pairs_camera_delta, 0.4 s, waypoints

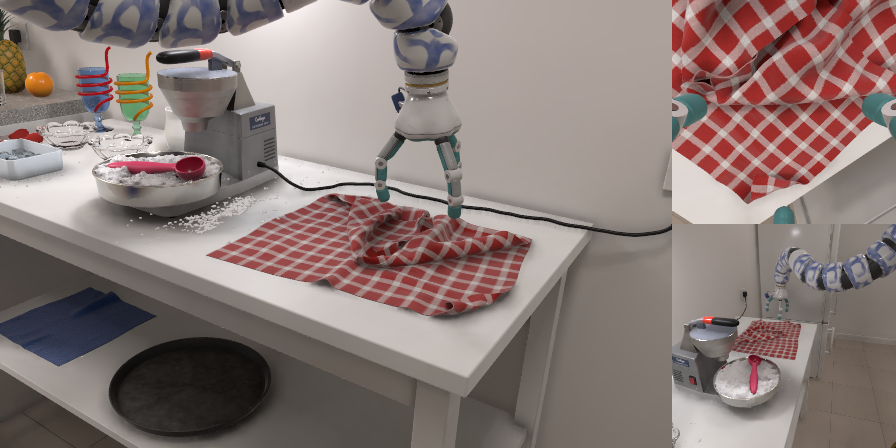R 138 -47 916, 9 90 43, 98 -1 -19, 119, tips 0 -67 147, 59 34 147, -59 34 147. Camera 406, 3 -93 -36

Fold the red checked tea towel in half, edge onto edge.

position x=+4 y=+25 z=-18 rotation rx=+2.9 ry=+3.8 rz=-2.0 grip=-29 thumb thumb_x=+0 thumb_y=+9 thumb_z=+0 index index_x=-15 index_y=-9 index_z=+0 middle middle_x=+16 middle_y=-9 middle_z=+0
